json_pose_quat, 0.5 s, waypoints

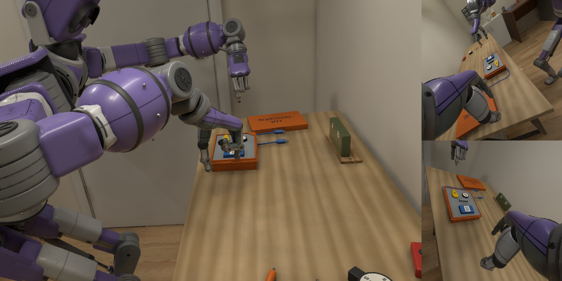R 429 -253 101, 0 0 -100, 92 38 1, 39, tips 15 9 124, 15 84 126, 6 43 74, -10 41 66. L 584 190 92, 0 0 -100, 15 99 0, 22, tips 16 -21 125, 15 -72 126, 7 -43 74, -10 -40 66. Base. Camera 307 -918 451, 14 90 -41, 97 -20 -11
{"right": {"position": [0.429, -0.253, 0.101], "rotation": [0.000, 0.555, 0.832, 0.003], "gripper": 0.039, "thumb": [0.015, 0.009, 0.124], "index": [0.015, 0.084, 0.126], "middle": [0.006, 0.043, 0.074], "ring": [-0.010, 0.041, 0.066]}, "left": {"position": [0.584, 0.190, 0.092], "rotation": [0.000, -0.077, -0.997, 0.002], "gripper": 0.022, "thumb": [0.016, -0.021, 0.125], "index": [0.015, -0.072, 0.126], "middle": [0.007, -0.043, 0.074], "ring": [-0.010, -0.040, 0.066]}, "base": [0.000, 0.000, 0.000]}

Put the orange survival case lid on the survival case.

{"right": {"position": [0.410, -0.299, 0.103], "rotation": [0.001, 0.467, 0.884, 0.001], "index": [0.015, 0.083, 0.126], "middle": [0.006, 0.044, 0.074]}, "left": {"position": [0.585, 0.190, 0.092], "thumb": [0.015, -0.021, 0.125], "index": [0.015, -0.071, 0.126]}}
